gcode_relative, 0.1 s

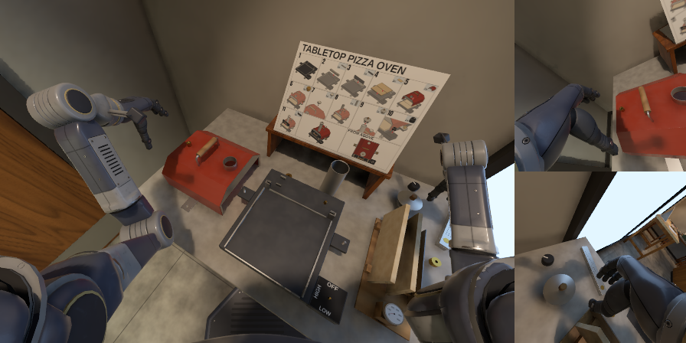R 402 -574 154, 0 0 -100, -9 -100 0, 46, tips 15 17 124, 21 77 126, 4 78 125, -12 78 122, -27 80 110. L 549 295 308, 20 -4 -98, -96 17 -21, 96, tips 15 12 123, 21 -106 124, 4 -106 125, -13 -107 122, -28 -104 102. Base. Head 0 53. Camera 107 -1 695, 59 0 -80, 0 -100 0

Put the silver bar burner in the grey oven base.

T1 G91 G1 X-3.7 Y-15.7 Z-8.3 A0.0 B0.1 C-3.8 S45.9
